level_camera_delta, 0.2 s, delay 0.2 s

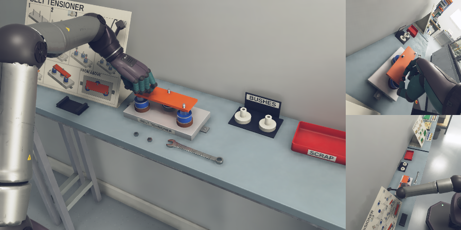R -136 680 926, 0 100 0, 92 0 -38, 9, tips 18 30 107, 18 65 108, 6 43 74, -10 40 66, -21 39 60. Base. Camera 1641, -4 64 77, 100 6 0

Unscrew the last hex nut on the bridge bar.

R500500499500499500493t500505500i501495500m500500499r500500500l500500500 B500500500
